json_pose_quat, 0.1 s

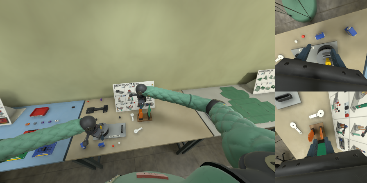R 652 -110 164, 0 0 -100, 100 -4 0, 24. L 445 241 126, 0 0 -100, 46 89 0, 65. Base. Camera 145 -10 843, 72 -10 -69, -14 -99 0
{"right": {"position": [0.652, -0.110, 0.164], "rotation": [0.000, 0.720, 0.694, -0.001], "gripper": 0.024}, "left": {"position": [0.445, 0.241, 0.126], "rotation": [0.002, -0.236, -0.972, 0.002], "gripper": 0.065}, "base": [0.000, 0.000, 0.000]}

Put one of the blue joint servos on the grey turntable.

{"left": {"position": [0.434, 0.240, 0.116], "rotation": [0.002, -0.095, -0.996, 0.003]}, "base": [0.000, 0.000, -0.001]}
